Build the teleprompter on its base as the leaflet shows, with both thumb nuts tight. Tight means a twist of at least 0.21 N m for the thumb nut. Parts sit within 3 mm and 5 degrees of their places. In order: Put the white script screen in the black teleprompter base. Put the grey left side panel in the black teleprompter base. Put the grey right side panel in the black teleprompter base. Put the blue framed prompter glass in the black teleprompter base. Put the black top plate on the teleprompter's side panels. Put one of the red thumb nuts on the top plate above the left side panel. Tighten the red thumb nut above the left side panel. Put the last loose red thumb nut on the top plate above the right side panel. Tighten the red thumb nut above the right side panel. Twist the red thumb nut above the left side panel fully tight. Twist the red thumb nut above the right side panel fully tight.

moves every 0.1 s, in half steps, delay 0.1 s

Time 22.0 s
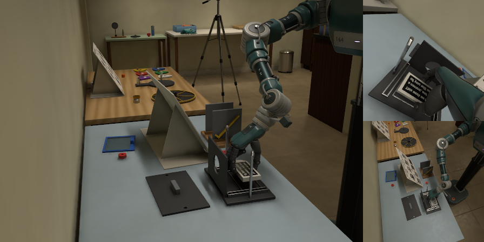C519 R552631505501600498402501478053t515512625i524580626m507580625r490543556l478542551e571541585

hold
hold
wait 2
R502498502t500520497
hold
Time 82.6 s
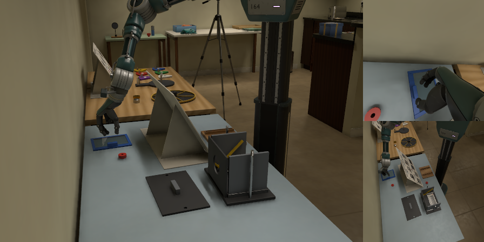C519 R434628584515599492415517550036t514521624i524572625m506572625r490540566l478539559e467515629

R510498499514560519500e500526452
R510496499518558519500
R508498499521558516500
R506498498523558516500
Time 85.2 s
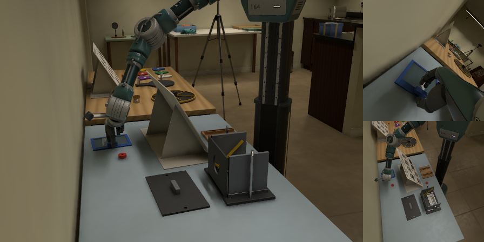C519 R434639584495599515467484593029t515525624i524569625m506569625r490540566l478539559e476535601

Rt500503500i500495500m500496500
Rt500504500i500495500m500496500
Rt500504500i500495500m500495500
Rt500504500i500495500
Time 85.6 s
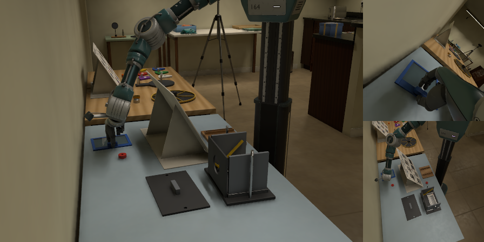C519 R434639584495599515467484593018t515530624i524562625m506563625r490540566l478539559e476535601

Rt500504500i500495500m500495500
Rt500504500i500494500m500495500
Rt500499500i499498500m500495500
Rt500501500i499498499m500499500
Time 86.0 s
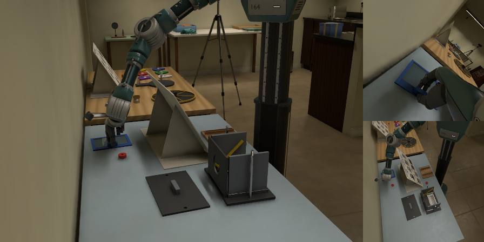C519 R434639584495599515467484593012t515530625i524558626m506557626r490540566l478539559e476535601

Rt500510497i499495498m500497498r500500499
Rt501519494i498491497m499494497r500500497l501500497
Rt502523492i498489496m499491496
Rr500500497
Ri498488495m500491495r500500497l501501497
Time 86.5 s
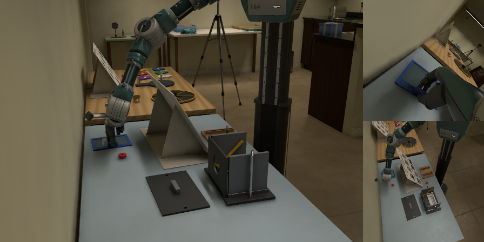C519 R434639584495599515467484593009t515533624i524557626m506557625r490540563l479539557e476535601

hold
Rr500500497l500500498
R504496502i497489496m499491496r500501497l500500498
R504488502
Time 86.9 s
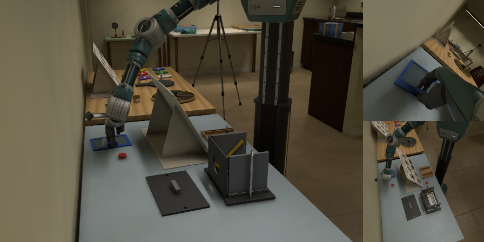C519 R434639584495599515467484593009t515533624i524556625m507557625r490540559l479540554e475535601

R502478502e490482505
R502464500r500501498l500501499
R502454500
R504466502
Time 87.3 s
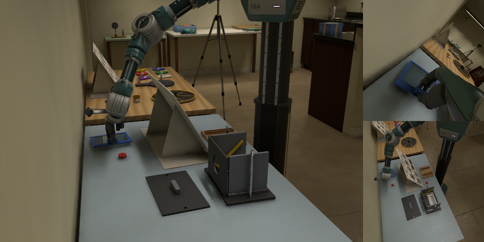C519 R434633584495599515467484593009t515533624i524557626m506558625r490542557l479541552e472530604

Rm499490495r499501499l500501499
hold
hold
hold
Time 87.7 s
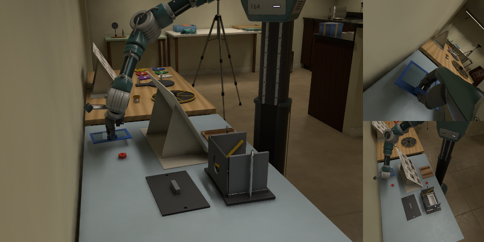C519 R434632584495599515467484593009t515533624i524557626m506558625r490542556l478542551e472529605

R509466487498496500500
R516436469496490498500
R523422440494480494500
R534434419491472491500
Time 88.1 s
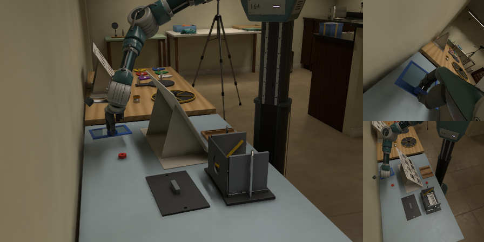C519 R437622578496599512461488591009t515533624i524557626m506558625r490542556l478542551e469524608

R540446399489466487500e490474479
R542458390489464487500e495482464
R543464386489464487500e501492456
R544466390491464487500e502494454
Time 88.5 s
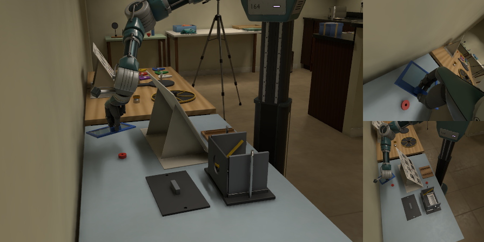C519 R445613556503600504439499579009t515533624i524557626m506558625r490542556l478542551e467520602

R546464390491464485500e504490448
R548464390493466485500
R554460392493466485500
R560458397493464483500
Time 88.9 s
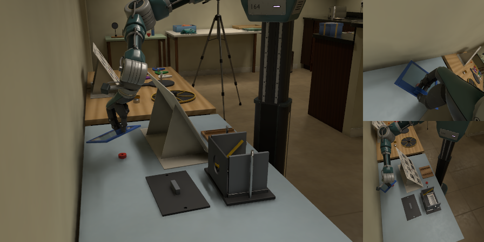C519 R455606533514599501422511562009t515533624i524557626m506558625r490542556l478542551e469518591

R569454406495464482500
R576452416497466484500e512486449
R586448425497466484500e512484451
R593446433497464482500e511480457
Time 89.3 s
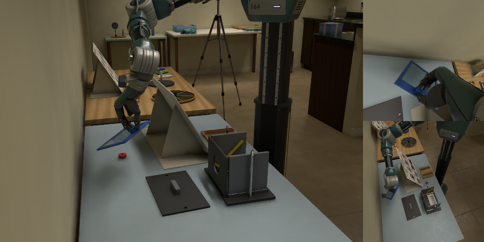C519 R470597515526597503411522540009t515533624i524557626m506558625r490542556l478542551e471516582

R600444444499464482500
R603444454501464482500
R607444464503466484500
R612448469505466484500
